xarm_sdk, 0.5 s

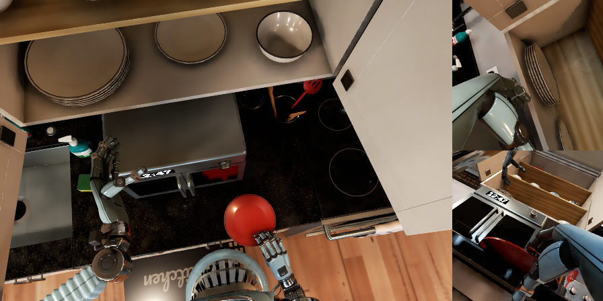R 213 -165 -10, 83 29 -47, 45 16 88, 62, tips 16 50 128, 25 128 128, 6 128 127, -11 126 123, -27 129 106. L 439 170 561, 63 -76 15, -76 -57 31, 108, tips 16 -23 126, 25 -155 127, 6 -155 127, -11 -156 122, -28 -156 103. Camera 166 -21 1310, 31 -6 -95, -18 -98 0
right.set_servo_cartesian([212.8, -165.0, -9.7, 118.2, 0.0, 109.2])
right.set_gripper_position(487)
right.move_thumb(16.3, 49.8, 128.0)
right.move_index(24.6, 128.4, 127.6)
right.move_middle(6.5, 128.0, 127.4)
right.move_ring(-11.0, 126.3, 122.5)
right.move_little(-27.3, 129.2, 106.4)
left.set_servo_cartesian([438.8, 170.5, 560.8, 63.7, -69.6, 64.6])
left.set_gripper_position(850)
left.move_thumb(16.2, -22.7, 126.3)
left.move_index(24.8, -155.2, 127.4)
left.move_middle(6.5, -155.2, 127.3)
left.move_ring(-11.3, -155.9, 122.4)
left.move_little(-27.9, -155.8, 103.0)

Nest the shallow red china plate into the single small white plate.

right.set_servo_cartesian([215.5, -163.5, -4.2, 113.1, 0.0, 109.1])
right.set_gripper_position(335)
right.move_thumb(16.4, 59.6, 127.5)
right.move_index(24.5, 118.8, 127.6)
right.move_middle(6.4, 118.3, 127.4)
right.move_ring(-11.0, 117.8, 122.5)
right.move_little(-27.3, 120.4, 106.3)
left.set_servo_cartesian([438.8, 170.2, 560.9, 63.9, -69.6, 64.2])
